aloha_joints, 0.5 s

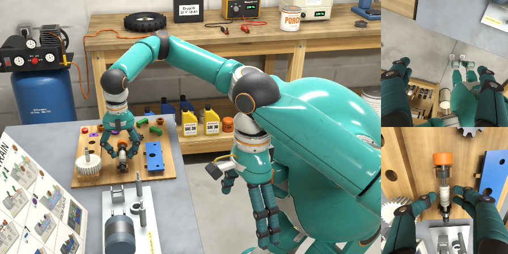R joints 117 86 -81 109 104 -88 -115, 485 -283 43, 0 0 -100, -96 27 0, 31, tips 0 -25 146, 12 24 147, -12 24 147. L joints 136 89 -68 111 -56 112 -30, 394 266 228, 0 0 -100, 0 -100 0, 126, tips 0 75 145, 12 -74 147, -12 -74 147. Torso joints 381. Base. Camera 716 741 742, -35 -79 -51, -91 41 -1
[2.377, 1.559, -1.195, 1.942, -0.985, 1.949, -0.520, 1.00, 0.000, 0.075, 0.145, 0.012, -0.074, 0.147, -0.012, -0.074, 0.147, 2.034, 1.495, -1.407, 1.907, 1.813, -1.537, -2.004, 0.25, 0.000, -0.025, 0.146, 0.012, 0.024, 0.147, -0.012, 0.024, 0.147, 0.381, 0.000, 0.000, 0.000]

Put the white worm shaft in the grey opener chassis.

[2.378, 1.559, -1.195, 1.942, -0.985, 1.949, -0.520, 1.00, 0.000, 0.075, 0.145, 0.012, -0.074, 0.147, -0.012, -0.074, 0.147, 2.024, 1.495, -1.409, 1.912, 1.805, -1.525, -2.002, 0.17, 0.000, -0.020, 0.146, 0.012, 0.019, 0.147, -0.012, 0.019, 0.147, 0.381, 0.000, 0.000, 0.000]
